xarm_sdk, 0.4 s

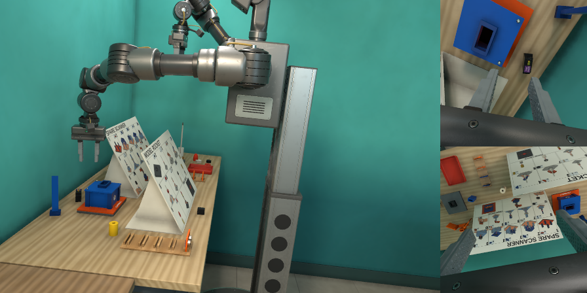R 354 -157 543, 0 0 -100, 0 100 0, 110. L 618 89 176, -1 -1 -100, 97 22 -1, 42. Base. Camera 120 1257 546, 2 -97 -23, -99 -4 10
right.set_servo_cartesian([353.7, -157.2, 543.2, 179.9, 0.1, 180.0])
right.set_gripper_position(850)
left.set_servo_cartesian([618.4, 89.1, 176.1, -179.6, 0.2, 102.9])
left.set_gripper_position(324)
base.move(0.0, 0.0, 0.0)

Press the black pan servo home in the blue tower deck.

right.set_servo_cartesian([353.4, -156.9, 543.5, 179.9, 0.1, 180.0])
left.set_servo_cartesian([662.5, 76.5, 199.1, -179.9, 0.3, 111.4])
